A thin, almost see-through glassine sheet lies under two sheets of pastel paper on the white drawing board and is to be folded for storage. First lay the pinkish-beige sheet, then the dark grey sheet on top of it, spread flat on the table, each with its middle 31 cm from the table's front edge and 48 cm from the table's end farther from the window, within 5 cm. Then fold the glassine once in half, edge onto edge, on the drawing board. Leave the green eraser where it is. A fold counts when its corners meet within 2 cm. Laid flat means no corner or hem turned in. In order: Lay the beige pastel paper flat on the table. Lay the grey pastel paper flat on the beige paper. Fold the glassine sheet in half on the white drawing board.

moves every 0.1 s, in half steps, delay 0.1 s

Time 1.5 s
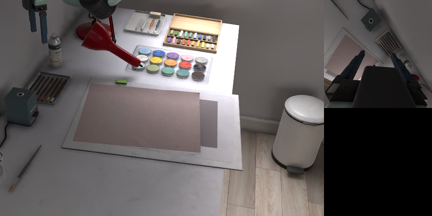C537 R416692602500600500444500583080e470634551

hold
R500500503
R501502508502498501500
R500508518506494502500e511516512
R501512530510488503500e519528521
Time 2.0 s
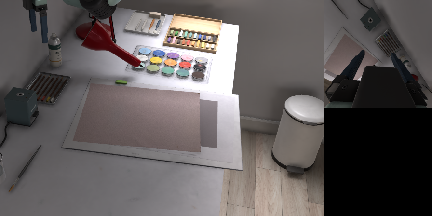C537 R416693604499600501443499582080e471634551

R503518539512484505500e525534526
R507524545513480506500e534540531
R511530543515474504500e544546538
R516538537514470502500e553548540
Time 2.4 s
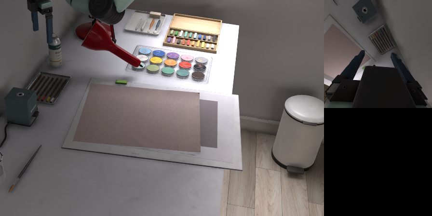C537 R417697612496599510432489573080e476641557

R524548528513466500500e561548539
R532556514508462499500e571546540
R543566499505460497500e578542538
R554574486501460493500e582538533
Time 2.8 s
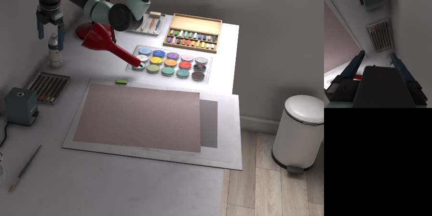C537 R423708617492598517415485551080e489651565

R564578471496460492500e582532527
R569578459492462491500e581524522
R574576450488466490500e577518518
R575568446487472491500
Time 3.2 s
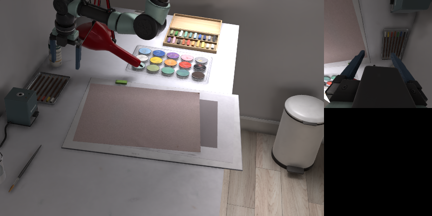C537 R437725610495599512403492524080e507658571

R571558447487476491500
R560544454488482492500
R547532464490488494500
R528518476493492496500
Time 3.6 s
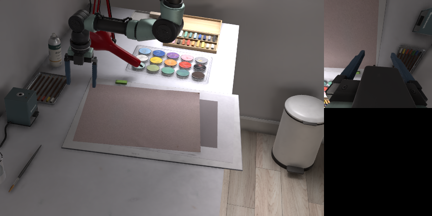C537 R452737598500600502400499508080e521660573

R511508491
hold
R500500500
hold
R500500500500500500460
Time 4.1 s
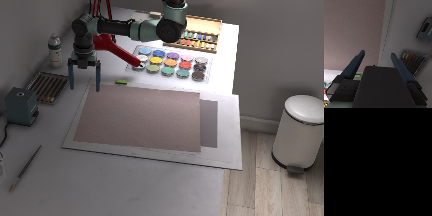C537 R454739596500600500400500506080e524661573

R499512502
R499528502
R500546500
R500562500
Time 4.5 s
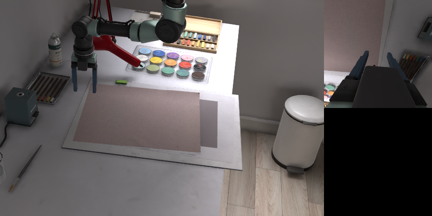C537 R454742596501600500400501506049e523661573

R500566500
R499560502
R499546502
R500532500
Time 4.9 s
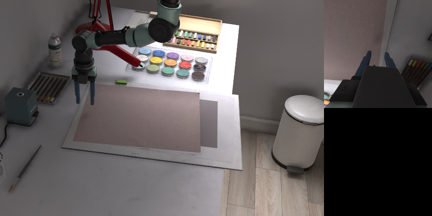C537 R454756596501600500400501506040e517660572

R500524500
R500520500
R500512500
hold
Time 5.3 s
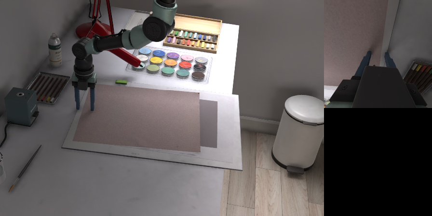C537 R454761596501600500400501506040e514660572

hold
R506510500502500501490
R510508501502500501479
R513508500
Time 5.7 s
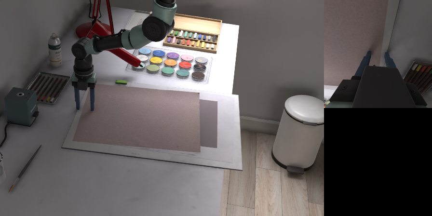C537 R454761596501600500400501506038e514660572

R510508498499500502490
R513508498499500502490
R514508499499500502492
R514508499500500500494
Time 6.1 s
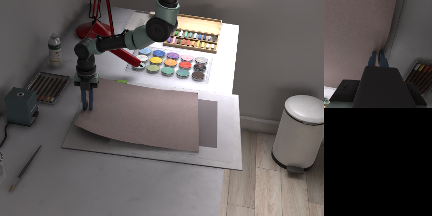C537 R456761596501600500400501506011e517660572

R514508499
R514508499
hold
hold
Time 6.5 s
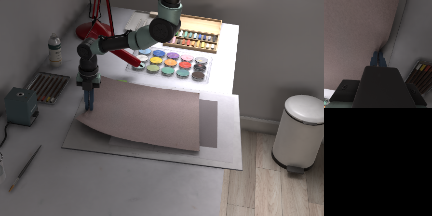C537 R457761596500600500400500506003e519660573

hold
hold
R511488499
R517464499
R514436499
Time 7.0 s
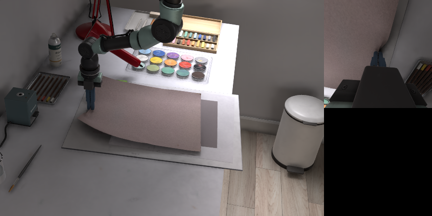C537 R459759596501600500400501506002e520660573

R517420499e551498501
R520414498500500500500e550496500
R525414498e548494502
R533412499
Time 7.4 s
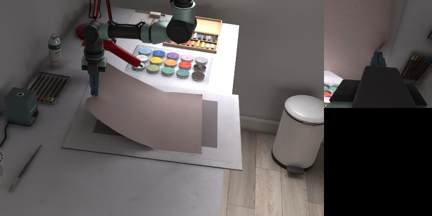C537 R463741596500600501400500506002e531660574

R541408501
R550408500
R557410501
R561418496500504500500
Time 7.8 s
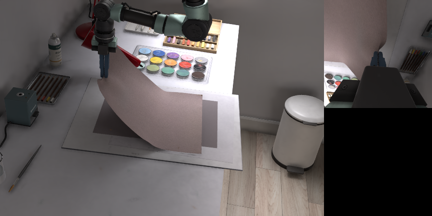C537 R472721596500600501400500506002e543658574

R565430492498510499500
R567442486498520499500
R567452483498532499500e559474477
R565464476498536499500e557470467
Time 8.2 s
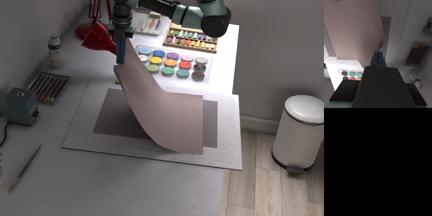C537 R486707593499600501401499517002e557653573

R560474470498538499500
R553492459501538498500
R545512447501538498500
R537524437498538499500
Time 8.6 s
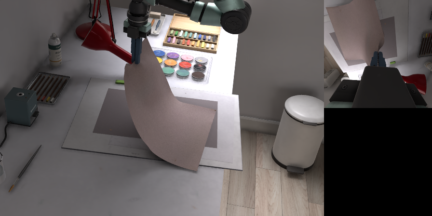C537 R499703585500600501410499544002e570645566

R531530429498536499500e533464458
R525524421500536500500e528464455
R518510413500536500500e523468457
R513496404500534500500e516470456
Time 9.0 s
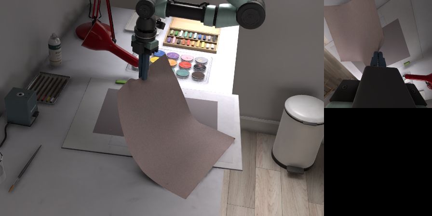C537 R505708569500600501426500568002e578637557

R506486397497534500500e510474454
R500474395497534500500e503486471
R499464397496532499500e499496486
R497450405494526498500e494496479
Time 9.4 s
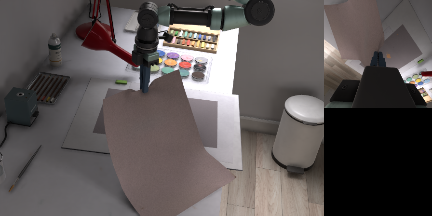C537 R505704546500600500446500584002e580632548

R494436414493520496500e487496466
R492424423490518497500e485496459
R493416431490518497500e482496456
R491412437491516495500e476498451
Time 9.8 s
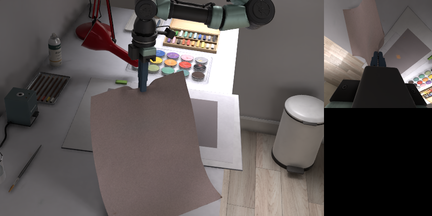C537 R504689528502600494460506592002e578631542

R488410437493516496500e467496446
R486412433493516496500e467488440
R484418429490516497500
R482428419487518497500
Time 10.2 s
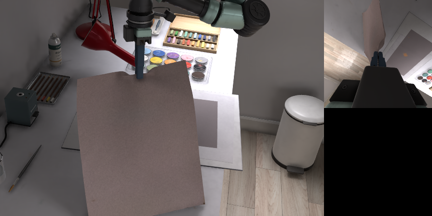C537 R501669514503599488473512595002e571629530

R481438411485518496500
R477444404483518496500
R474450401480518499500
R472456397479520500500e477468465
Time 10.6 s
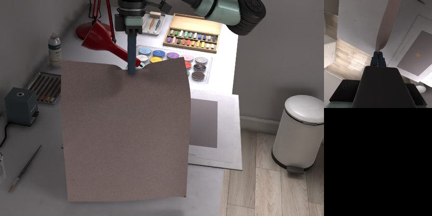C537 R496655495503597477487523596002e565621517

R470462396479520500500e471486473
R470468393480518499500e467502480
R471476392477518499500e468510486
R475490390477518499500e468522494
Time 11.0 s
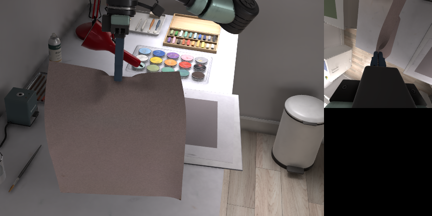C537 R489647472499593463501537593002e558617511

R480500388479516500500e470524498
R484508386479510500500e466524500
R488516390482504500500e463526500
R492534407483500501500e468532507
